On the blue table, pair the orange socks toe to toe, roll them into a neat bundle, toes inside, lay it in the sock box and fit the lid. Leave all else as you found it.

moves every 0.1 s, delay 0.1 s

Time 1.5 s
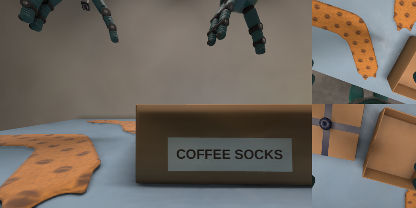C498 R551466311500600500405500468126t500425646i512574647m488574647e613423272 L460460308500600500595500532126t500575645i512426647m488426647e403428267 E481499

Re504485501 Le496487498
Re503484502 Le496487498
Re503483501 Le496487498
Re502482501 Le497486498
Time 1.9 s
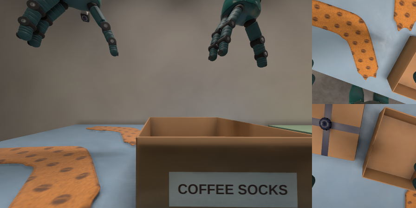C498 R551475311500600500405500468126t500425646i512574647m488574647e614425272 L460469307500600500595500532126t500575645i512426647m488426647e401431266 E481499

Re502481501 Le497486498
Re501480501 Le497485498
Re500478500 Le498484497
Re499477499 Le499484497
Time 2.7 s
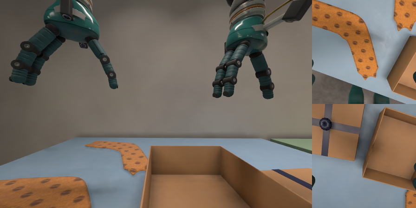C498 R552495308500600500405500468126t500425646i512574647m488574647e615426269 L461489305500600500595500533126t500575645i512426647m488426647e401438261 E481499

Re494479499 Le501488497
R500499500e494482499 Le502489496
Re495484499 L500499500e502490497
R500498500e496487499 L500498500e502492497
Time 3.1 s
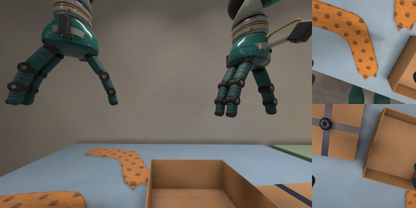C498 R552503307500600500405500468126t500425646i512574647m488574647e612425268 L461498304500600500595500532126t500575645i512426647m488426647e402441258 E481499

Re497490499 Le501494497
L500499500
hold
hold
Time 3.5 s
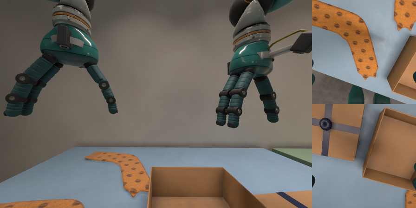C498 R553507307500600500405500468126t500425646i512574647m488574647e611424267 L461502303500600500595500532126t500575645i512426647m488426647e402442257 E481499

hold
hold
hold
E501501
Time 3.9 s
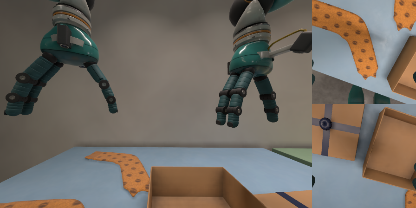C498 R552507307500600500405500468126t500425646i512574647m488574647e611424267 L461502303500600500595500532126t500575645i512426647m488426647e402442257 E481499

E512516
E532544
E556578
E574604
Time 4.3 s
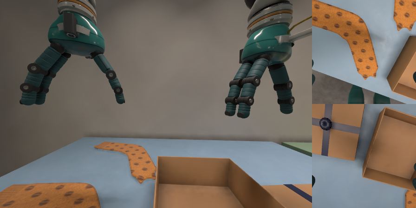C504 R558505302500600500403500475126t500425646i512574647m488574647e614422258 L467500305500600500597500525126t500575645i512426647m488426647e405440264 E485505

E582614
E575605
E556578
hold
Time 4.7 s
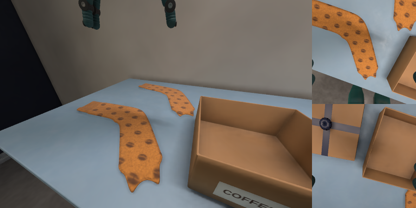C531 R579495279500600500400500508126t500425646i512574647m488574647e617412220 L494490312500600500600500492126t500575645i512426647m488426647e421430293 E504531

hold
hold
hold
hold
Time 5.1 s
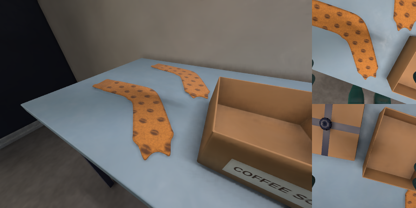C537 R582493274500600500401500515126t500425646i512574647m488574647e616410211 L500487313500600500599500485126t500575645i512426647m488426647e426428300 E509537

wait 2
B501501498
B503505492
B505511482
B508518471
B512523462
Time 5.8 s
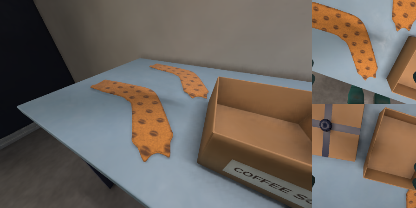C537 R582493274500600500401500515126t500425646i512574647m488574647e616410212 L500487313500600500599500485126t500575645i512426647m488426647e426428300 E509537

B515527455
B516530449
B518533445
B518534443
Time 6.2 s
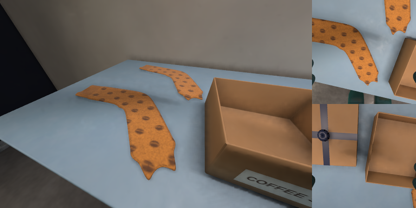C537 R582493274500600500401500515126t500425646i512574647m488574647e616410211 L500487313500600500599500485126t500575645i512426647m488426647e426428299 E509537

B518534442
B518533444
B517530449
B515527455
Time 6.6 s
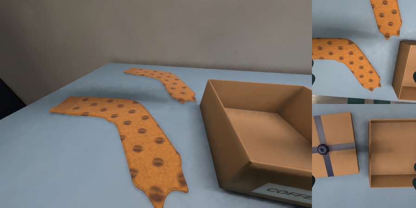C537 R582493274500600500401500515126t500425646i512574647m488574647e616410211 L500487313500600500599500485126t500575645i512426647m488426647e427428300 E509537

B512523462
B509518470
B506512480
B503505490
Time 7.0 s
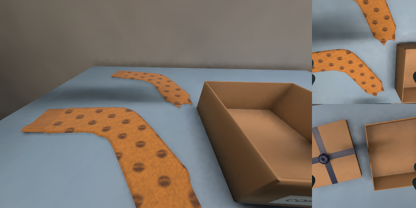C537 R582493274500600500401500515126t500425646i512574647m488574647e617410211 L500487313500600500599500485126t500575645i512426647m488426647e427428299 E509537

hold
hold
hold
hold
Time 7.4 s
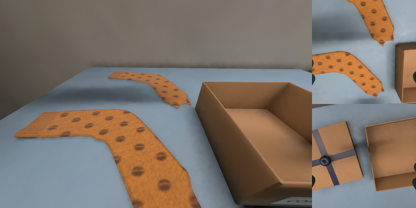C537 R582493274500600500401500515126t500425646i512574647m488574647e616410211 L500487313500600500599500485126t500575645i512426647m488426647e426428300 E509537

hold
hold
hold
hold
R501500500
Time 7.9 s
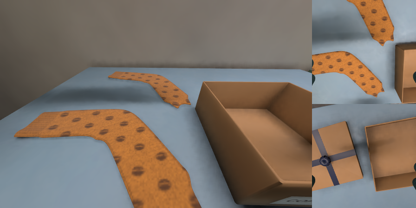C537 R582493274500600500401500515126t500425646i512574647m488574647e616410211 L500487313500600500599500485126t500575645i512426647m488426647e426428300 E509537

R503499500501500501500
R506498499501501501500
R508498499501501502500
R510498499502501503500e516517490
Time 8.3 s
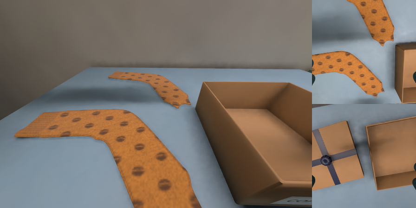C537 R584492273499600501401499516126t500425646i512574647m488574647e618412210 L500487313500600500599500485126t500575645i512426647m488426647e426428300 E509537

R510499499502501503500e519522490
R510501498502500503500e519525492
R509503499501499504500e520529494
R506505500501498505500e521533498
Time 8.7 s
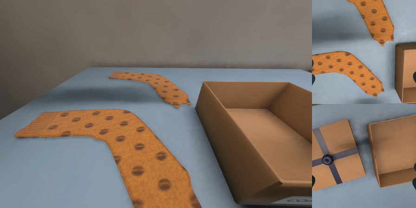C537 R588492273493600504402493516126t500425646i512574647m488574647e626421206 L500487313500600500599500485126t500575645i512426647m488426647e426428300 E509537

R502508502501497505500e520536503
R498509504500495504500e519537509
R494511505499493503500e517540517
R490511508500491503500e513540523
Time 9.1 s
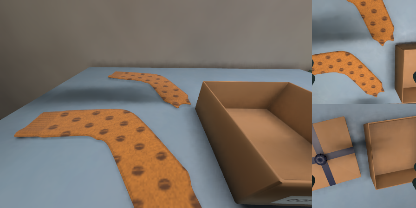C537 R589495274486599504402485511126t500425646i512574647m488574647e634436207 L500487313500600500599500485126t500575645i512426647m488426647e426428300 E509537

R484510510500488502500e509538530
R481510510499488501500e504534535
R478508512499487499500e499528540
R477506512500486497500e495522541
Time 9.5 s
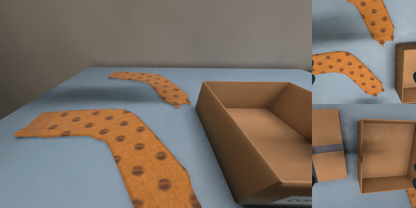C537 R581500278483599501402483493126t500425646i512574647m488574647e638452219 L500487313500600500599500485126t500575645i512426647m488426647e426428300 E509537

R476504512501486496500e491516541
R477503511501486495500e489512539
R478502509501487495500e487507536
R480499508501488495500e486504533
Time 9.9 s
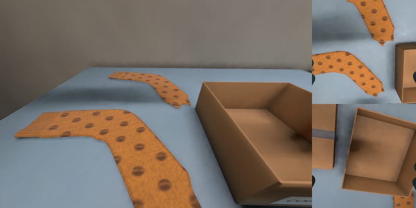C537 R571502283490599498404490472126t500425646i512574647m488574647e635460237 L500487313500600500599500485126t500575645i512426647m488426647e426428299 E509537

R482498507501490495500e486502529
R486499506502492495500e487500524
R489498504502493496500e490498517
R493499502501495497500e492498512
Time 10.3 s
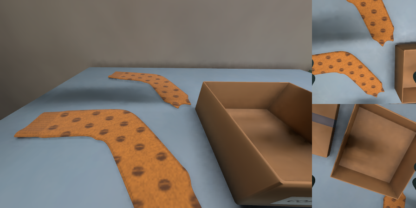C537 R565501286498600499409498459126t500425646i512574647m488574647e629461250 L500487313500600500599500485126t500575645i512426647m488426647e426427299 E509537

R497498502
hold
hold
hold
R494501503500495500500t500501500e497497505 L496503506500490500500t500498500i500501500m500501500
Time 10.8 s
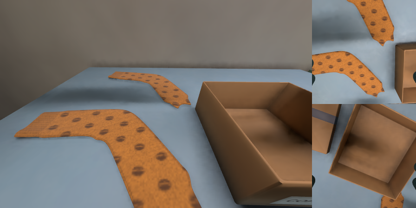C537 R563501287500600500410500456126t500425646i512574647m488574647e627461253 L500487313500600500599500485126t500575645i512426647m488426647e426428299 E509537

R489503507500490500500t500507503i500494502m500494502e492495511 L491507512500480500500t500492503i500506502m500506502
R485505510500486500500t500503500i500497500m500497500e488499516 L486510518500471500500t500497500i500503500m500503500
R482506512500484500500t500508500i500492500m500492500e486504519 L484511521500465500500t500492500i500508500m500508500
R480506513500482500500t500508498i500491499m500491499e485501520 L483512522500462500500t500494500i500501500m500501500
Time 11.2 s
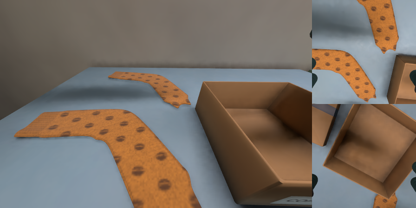C537 R559502289500600500417500445124t500429647i512570648m488570648e625460257 L497490318500600500599500511124t500570647i512430648m488430648e424428299 E509537

R480506512500482500500t500504501i500497501m500497501e485497518 L483513522500462500500t500489502i500508502m500508502
R481506513501482500500t500498499i500500499m500500499e485499517 L483513522500462500500t500498499i500504499m500504499
R481506514501482500500t500505499i500493499m500493499 L483512522501462500500t500494499i500509499m500509499
R481506513500482500500t500509499i500491499m500491499 L483513522501462500500t500495498i500507498m500507498
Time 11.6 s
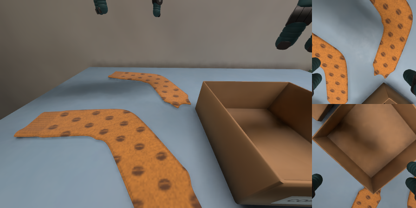C537 R551504295500600500435500424114t500434647i512565648m488565648e618459265 L489495327500600500577500564108t500561648i512436648m488436648e420430299 E509537

R481506513500481500500t500511499i500490499m500490499 L483513523500462500500t500493499i500510499m500510499
R481506512500482500500t500509500i500489500m500489500 L483513523500462500500t500494500i500511500m500511500
R481506512500482500500t500506500i500488500m500488500 L483513522500462500500t500494500i500512500m500512500e498502500
R482507512501482500500t500505500i500488500m500488500 L483512522500462500500t500494500i500511500m500511500
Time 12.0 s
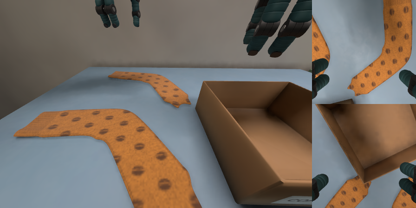C537 R542507301500600500458500409092t500445645i512553646m488553646e610462273 L482501337500600500530500596091t500555646i512447647m488447647e418432299 E509537

R482508513501482501500t500506500 L483511522500463500500t500493500
R482508513500482501500t500507500i500495500m500495500 L483514522500462500500t500493500i500505500m500505500
R482508513500482500500t500508500i500492500m500492500 L484514523501462500500t500492500i500508500m500508500
R482510512500482500500t500509500i500490500m500490500 L484515522501462501500t500492500i500511500m500511500
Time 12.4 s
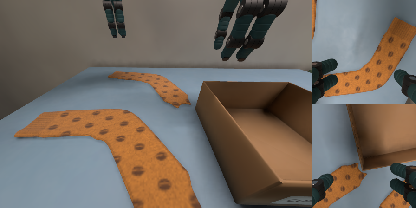C537 R534510306500600500485500401074t500451646i512542646m488542646e602465278 L474506347500600500473501596073t500548646i512458647m488458647e418434300 E509537

R482511511501482500500t500509500 L484515521500462501500t500492500i500512500m500512500
R483512511501482500500t500511500i500490500m500490500 L485516521500462500500t500489500i500510500m500510500
R484513510500482500500t500512500i500492500m500492500 L485517520500462500500t500489500i500507500m500507500e505507503
R485515510500482500500t500512500i500490500m500490500 L485519519501462500500t500488500i500505500m500505500
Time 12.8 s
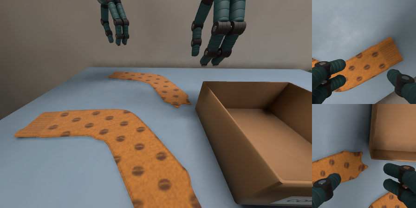C537 R527515312500600500512500401053t500462646i512532647m488532647e594467283 L467513357500600500425500566052t500538646i512469647m488469647e419439302 E509537

R487517509501483500500t500512500i500495500m500495500 L486520519501464500500t500488500i500505500m500505500
R488519508501488501500t500505500i500495500m500495500 L486522517500475500500t500494499i500505500m500505500
R489518507500494501500t500505500i500496500m500496500 L488520516500487500500t500495499i500505500m500505500
R492514506500498500500t500508497i500493498m500493498 L491517512t500492498i500506499m500506499
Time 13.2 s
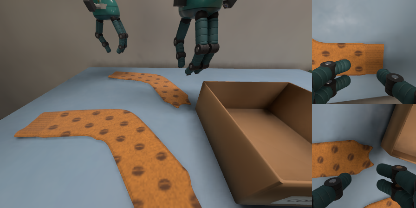C537 R521523316500600500535500406032t500475646i512524647m488524647e588471285 L461522365500600500402500522032t500525646i512475647m488475647e422444304 E509537

R494510504t500502500i500498500m500498500 L493512508501499500500t500498500i500502500m500502500
Rt500508498i500494499m500494499 L497506504t500492498i500506498m500506498
R499501500t500498501i500502501m500502501 Lt500502501i500499501m500499501
hold
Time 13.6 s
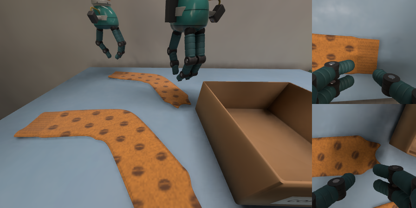C537 R518527317500600500537500407022t500480645i512519646m488519646e585473286 L458527369500600500401500517023t500520645i512480646m488480646e424448305 E509537

Rt500496501i500503501m500503501
R500502500 L500501500i500499500m500499500
R500510500 L500509501t500501500
R499519500 L501518502
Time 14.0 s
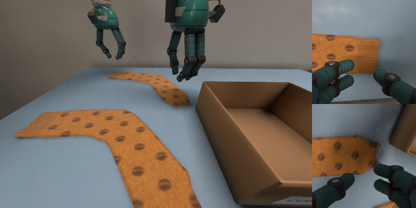C537 R518527317500600500537500407025t500479645i512521647m488521647e585473286 L458527369500600500402500517025t500521645i512479647m488479647e424448305 E509537

R500524501 L501523503500501500500
R500523502500501500500 L501523503
R500524501 L501524501
R500524500 L500524500
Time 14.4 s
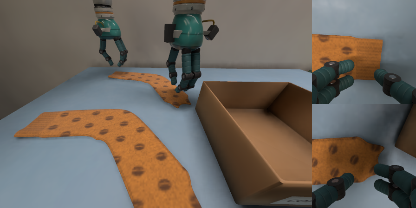C537 R518536318500600500536500407026t500478645i512521647m488521647e585478285 L458536370500600500402500518026t500522645i512479647m488479647e426454307 E509537

R499520500 L500520500
R500513500 L500514500
R500507500 L500508500
R500504499 L500504500
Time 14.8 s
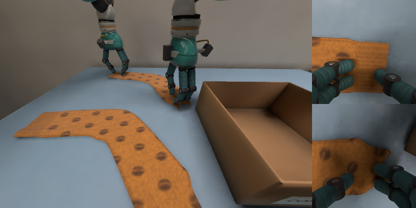C537 R518545318500600500536500407026t500478645i512521647m488521647e584483284 L458545370500600500402500518026t500522645i512479647m488479647e427459307 E509537

hold
hold
Rt500503500i500496500m500496500 Lt500496500i500504500m500504500
Rt500504500i500495500m500495500 Lt500495500i500505500m500505500
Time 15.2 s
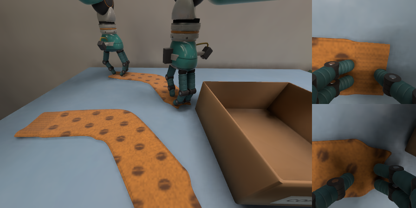C537 R518546318500600500536500407025t500478645i512521647m488521647e584483284 L458546370500600500402500518026t500522645i512479647m488479647e427460307 E509537

Rt500504500i500495500m500495500 L500501500
Rt500504500i500495500m500495500 Lt500495500i500505500m500505500
Rt500504500i500495500m500495500 Lt500495500i500505500m500505500
Rt500504500i500495500m500495500 Li500505500m500505500
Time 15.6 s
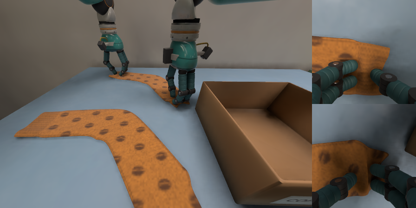C537 R518546318500600500536500407016t500483645i512515647m488515647e584483284 L459546370500600500402500518015t500516645i512485647m488484647e427460308 E509537

Rt500504500i500495500m500495500 Lt500495500i500505500m500505500
Rt500505500i500495500m500495500 Lt500496500i500505500m500505500
Rt500505500i500495500m500495500 Lt500496500i500505500m500505500
Rt500505500i500495500m500495500 Lt500496500i500505500m500505500
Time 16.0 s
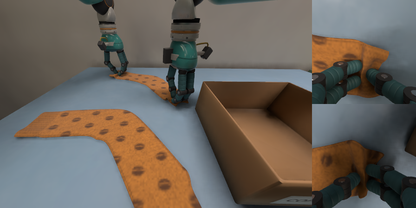C537 R518546318500600500536500407006t500487645i512510647m488510647e584483284 L459546370500600500402500518004t500511645i512490647m488489647e427460308 E509537

R500500501t500505500i500494500m500495500 Lt500495500i500505500m500506500
R500491501500498500500t500505500i500494500m500495500 L500491500500499500500t500495500i500505500m500506500
R499480501500496500500t500505500i500494500m500494500 L500478499500496500500t500495500i500506500m500506500
R498467502500494500500t500506499 L502463498500494500500t500494499i500506499m500507499
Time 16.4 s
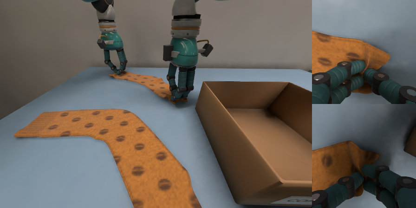C537 R518543318500600500538500408000t500491646i512505648m488505647e584482284 L459543370500600500401500517000t500508646i512494647m488494648e427459307 E509537

R498459501500492500500t500505498i500495498m500496498 L503456496499492500500t500495498i500505498m500505498
R502455501500491500500t500518491i500485492m500487493 L507453492499491500500t500482491i500515493m500515493
R509457499500492500500t500528483i500476487m500478488 L512457485500492500500t500471482i500523487m500523487
R520462497500492500500t500533478i500472483m500474485 L519463477500492500500t500467478i500527484m500527484e495468491
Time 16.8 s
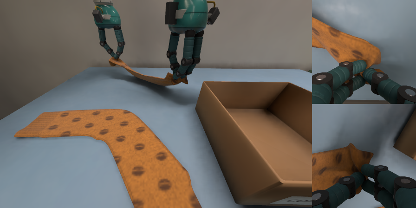C537 R518525318500600500549500413000t500492646i512504648m488503647e585473286 L461524367500600500400500505000t500507647i512495648m488495648e424448305 E509537

R529467495499491500500 L523470469499491500500e497470491
R536474493499492500500i500473484 L525477465499491500500e498473491
R538480491500492500500m500477486 L525483464500492500500e497478491
R532486492 L521487471500495500500e499485494
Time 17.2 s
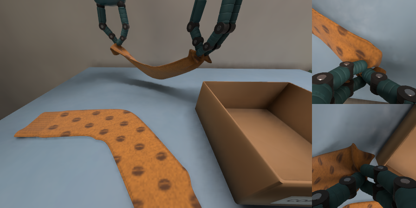C537 R531512316500600500559500419000t500493646i512503648m488501646e595465282 L471512353500600500400500492000t500506646i512496647m488497647e422434301 E509537

R524490495 L516490479e502488496
R513497497499500499500 L508498487
R504496500 L503496497
R500500500
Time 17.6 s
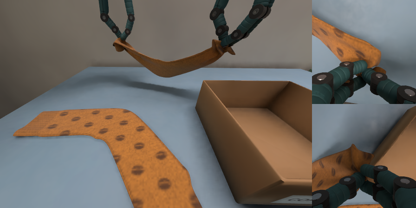C537 R540508314500600501561501421000t500493646i512503647m488501646e604463277 L477508345500600501401500489000t500506646i512496647m488497647e422428299 E509537

hold
hold
hold
B496503499
B486510497
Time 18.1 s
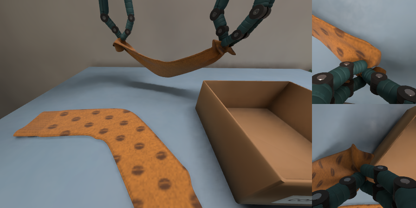C537 R540508314500600500561500421000t500493646i512503647m488501646e604463277 L477508345500600500401500489000t500506646i512496647m488497647e422428299 E509537

B475518495
B465525493
B460529491
B458530491
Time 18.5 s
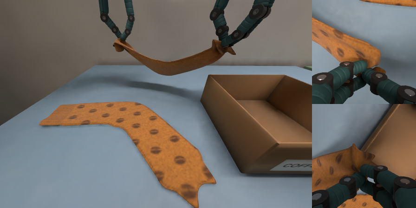C537 R540508314500600500561500421000t500493646i512503647m488501646e606463280 L477508345500600500401500489000t500506646i512496647m488497647e423428301 E509537

B462528492
B468523493
B478516495
B490507497
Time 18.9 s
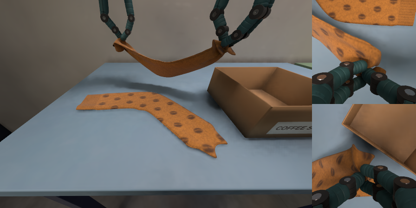C537 R540508314500600501561500421000t500493646i512503647m488501646e605463279 L477508345500600500401500489000t500506646i512496647m488497647e423429300 E509537

hold
hold
hold
hold
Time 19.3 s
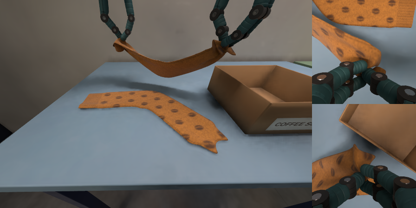C537 R540508314500600500561500421000t500493646i512503647m488501646e603462277 L477509345500600500401500489000t500506646i512496647m488497647e421428298 E509537

hold
hold
hold
hold
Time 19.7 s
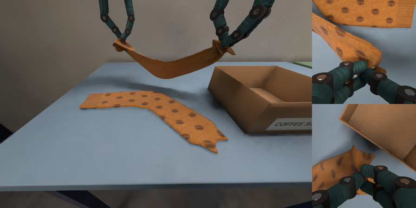C537 R540508314500600500561500421000t500493646i512503647m488501646e604463277 L477508345500600500401500489000t500506646i512496647m488497647e422428299 E509537

hold
hold
hold
hold
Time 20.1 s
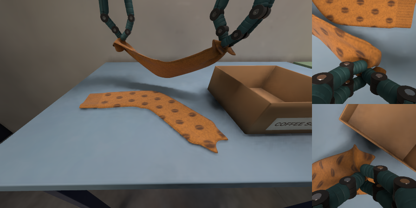C537 R540508314500600500561500421000t500493646i512503647m488501646e604463278 L477508345500600500401500489000t500506646i512496647m488497647e422428299 E509537

hold
hold
hold
R498507496 L498507496
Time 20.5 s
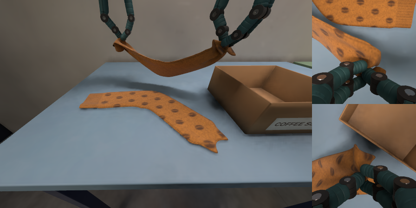C537 R540508314500600500561500421000t500493646i512503647m488501646e604463277 L477508345500600500401500489000t500506646i512496647m488497647e422428299 E509537

R496515493 L496515493
R495523490 L493522490
R494526488 L491525487
R492528486 L491527484
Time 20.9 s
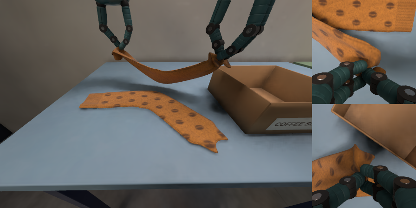C537 R538515310500600500561500421000t500493646i512503647m488501646e604466277 L474515342500600500401500489000t500506646i512496647m488497647e420430299 E509537

R491527484500499500500 L491526483
R491524480 L489523481
R491521477 L488520478
R490518475 L487518476
